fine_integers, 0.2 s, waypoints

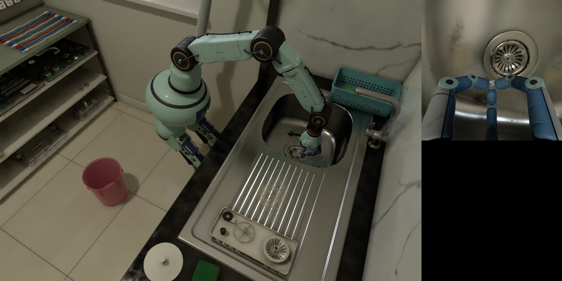R 569 -10 690, 0 0 -100, 33 94 0, 12, tips 0 -14 132, 12 7 133, -11 7 132. Base. Camera 558 -891 1714, -31 56 -77, 88 47 -1
56889,-1045,69012,5248,30974,-70,1188,0,-1436,13222,1225,729,13250,-1148,651,13164,0,0,0

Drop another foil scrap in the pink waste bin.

56109,-2194,72912,5384,30951,-70,0,0,-1154,13029,751,425,12930,-901,526,12952,-14,2,0
